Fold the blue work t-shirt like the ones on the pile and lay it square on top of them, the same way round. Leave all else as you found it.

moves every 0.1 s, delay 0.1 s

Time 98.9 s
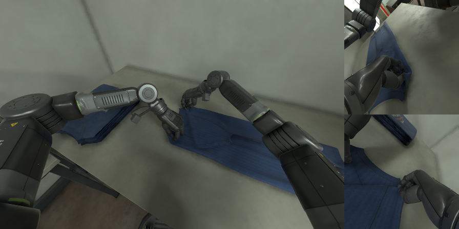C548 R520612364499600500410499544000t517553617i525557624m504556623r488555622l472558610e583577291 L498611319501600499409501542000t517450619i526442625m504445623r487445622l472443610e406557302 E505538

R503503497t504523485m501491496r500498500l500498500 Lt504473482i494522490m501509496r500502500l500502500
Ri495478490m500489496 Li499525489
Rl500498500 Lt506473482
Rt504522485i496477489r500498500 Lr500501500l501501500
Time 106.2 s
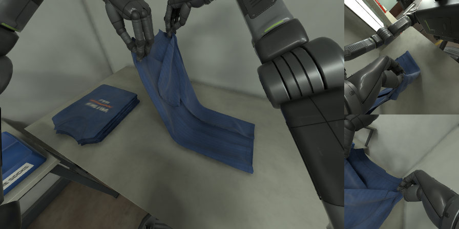C548 R499528375468594514415465540000t514557617i522553625m502558626r488550621l472552609e554528296 L476528327500600499409500542000t514449619i521441626m503445624r487450622l473447610e409519295 E505538

hold
hold
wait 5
R509502494 L509504495500500499500
R518506491500501499500e529516503 L517509491
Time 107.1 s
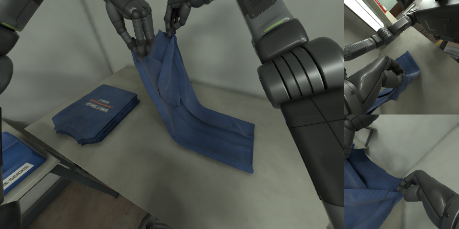C548 R499528375468594514415466540000t514557617i522553625m502558626r488550621l472552609e556529297 L477528327501600499409501542000t514449619i521441626m503445624r487450622l473447610e410519296 E505538

R524511489e537519503 L522512489
R524511489500500499500e531519500 L523510488
R523511488499499499500e525518499 L522510488
R521511487499500498500e524516498 L521510488
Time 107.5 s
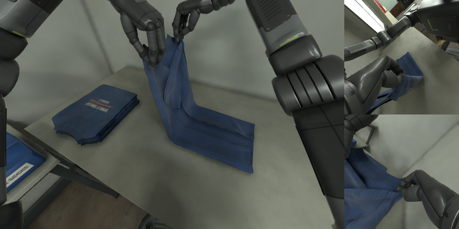C548 R507532372470594514415467541000t514557617i522553625m502558626r488550621l472552609e567535297 L484532323501600499409501542000t514449619i521441626m503445624r487450622l473447610e410521296 E505538

R521511488 L521511489
R520512489499500499500 L521511489
R520513490499499499500 L521512489
R519513490499499498500 L520512490
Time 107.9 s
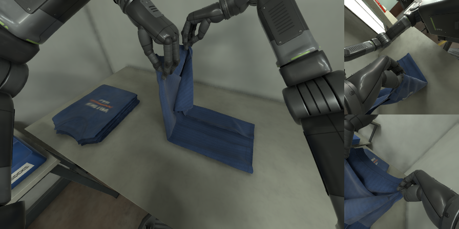C547 R515537368472595513415469542000t514557617i522553625m502558626r488550621l472552609e576541296 L492537320501600499409501542000t514449619i521441626m503445624r487450622l473447610e412522298 E505538

R520513490 L520513490
R520513490499500498500 L520513490e508502504
R520514490 L520513490e507501503
R520514490499500499500 L519513490
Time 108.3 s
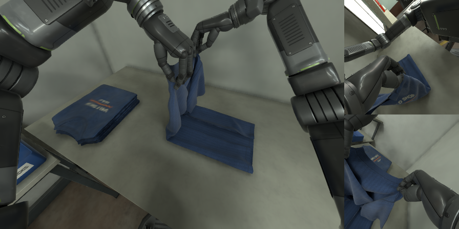C548 R523543364474596512414471541000t514557617i522553625m502558626r488550621l472552609e584546294 L500542316501600499409501542000t514449619i521441626m503445624r487450622l473447610e414523300 E505538

R519514490499500499500 L519514490
R518515490499500498500 L519515490
R518515490 L519515491
R519514490 L519515490
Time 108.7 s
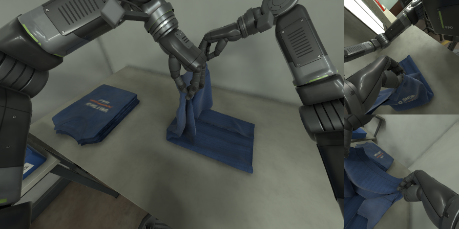C548 R530549361476596511413473542000t514557617i522553625m502558626r488550621l472552609e591552291 L508548313501600499409501542000t514449619i521441626m503445624r487450622l473447610e418524301 E505538

R519514489499500499500 L519516489
R518514489499500498500 L518515489e510503504
R517515490499500498500 L517515489e510501503
R517516491499500498500 L516515490
